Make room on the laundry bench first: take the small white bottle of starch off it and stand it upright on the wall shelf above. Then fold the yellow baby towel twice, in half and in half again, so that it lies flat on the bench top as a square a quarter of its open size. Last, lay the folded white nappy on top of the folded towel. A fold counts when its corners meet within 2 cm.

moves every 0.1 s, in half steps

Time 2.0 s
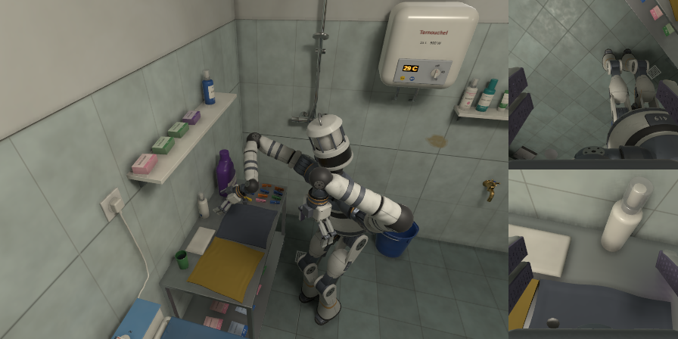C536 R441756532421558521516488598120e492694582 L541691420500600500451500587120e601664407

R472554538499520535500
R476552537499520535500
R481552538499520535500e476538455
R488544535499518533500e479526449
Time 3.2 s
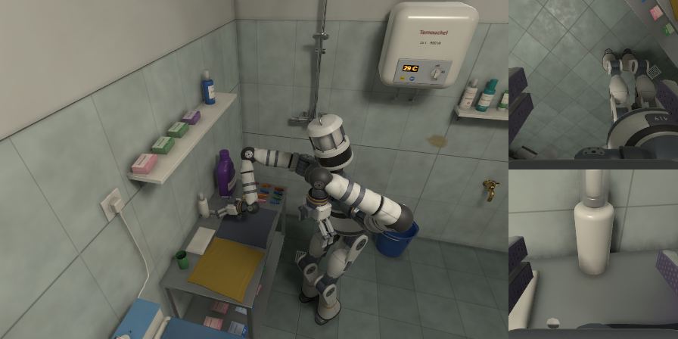C536 R436772543411526538539500592120e484706565 L541691420500600500451500587120e601663407

R488506505500500500460
R471514515500500500460
R452522524
R440526529
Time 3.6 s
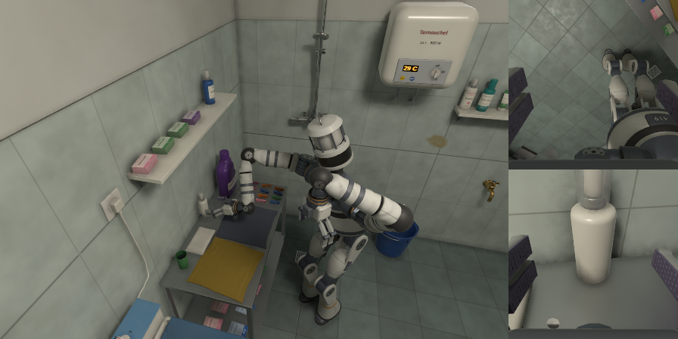C536 R429775547411525539540500592104e484707566 L541691420500600500451500587120e601663407

R440524529499498498460
R446518526
R456510520
R461508519
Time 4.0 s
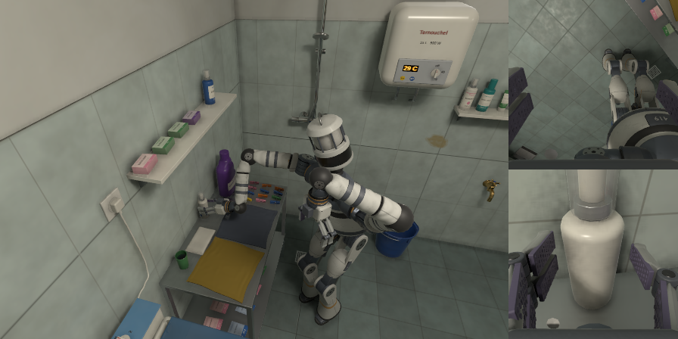C536 R418779551411526538539500592074e484709567 L541691420500600500451500587120e601663407

R472504514
R487502506
hold
R500500500500500500460
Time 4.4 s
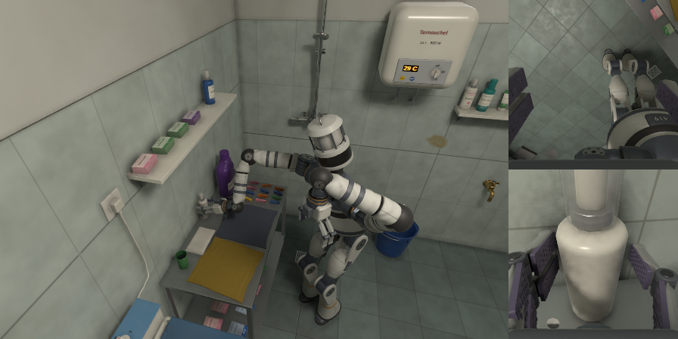C536 R415779553411526538539500592071e484710567 L541691420500600500451500587120e601663407

R500500500500500500460
R500500500500500500460
R500500500500500500490
R500500500500500500490
R500500500500500500490
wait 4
R506476498
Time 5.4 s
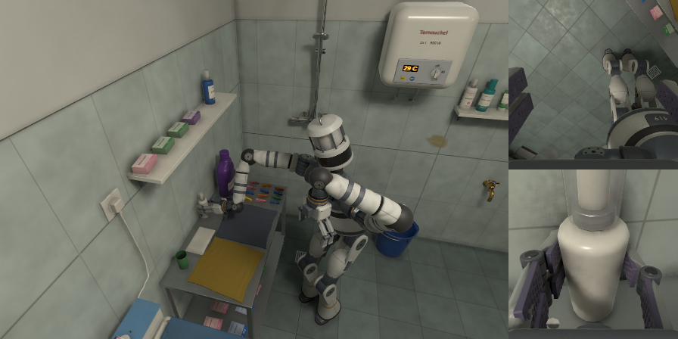C536 R415779553411526538539500592054e484710567 L541691420500600500451500587120e601663407

R512450495
R517418493
R520402493
R524392494
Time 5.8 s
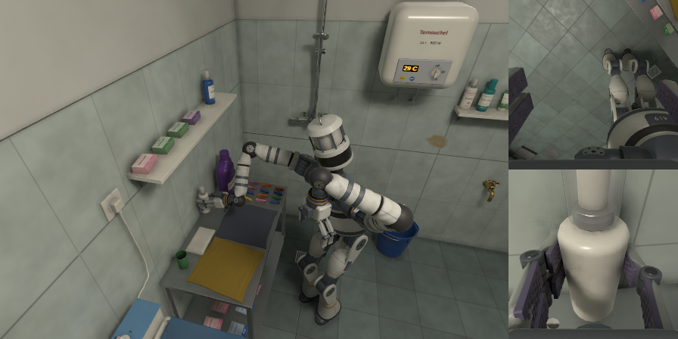C536 R419765552411527537539500592054e487700573 L541691420500600500451500587120e601663407

R528392499500502503500e530446546
R535394506e536452550 Le502500499
R539396511
R543400515
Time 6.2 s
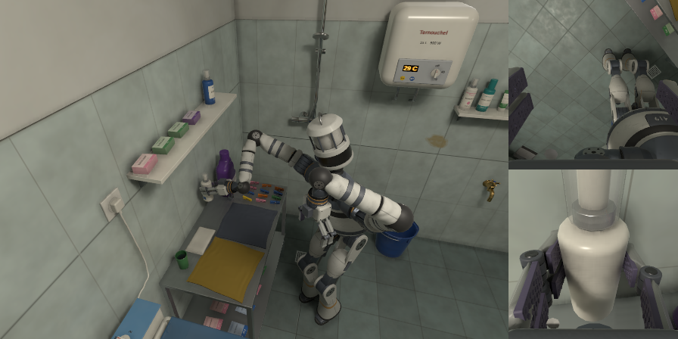C536 R426744552411527537539500592054e494689583 L541691420500600500451500587120e601663407

R546398518501500502500
R548398521501498502500e555480566
R548400519500496503500e547528581
R547402520500494503500e536576583
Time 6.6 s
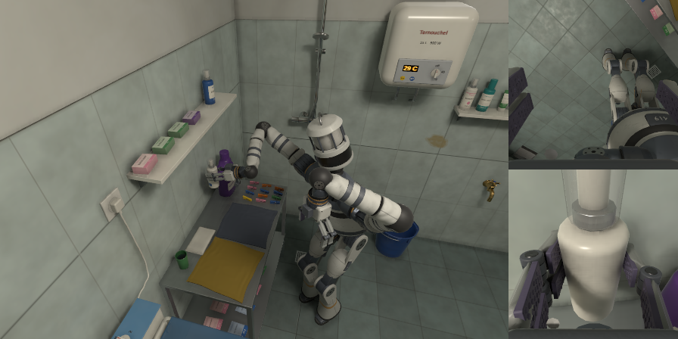C536 R436724556410527535536500593054e504687598 L541691420500600500451500587120e601664407

R545398524500490503500
R545398524503486503500
R545394524501484504500
R544398523501484504500
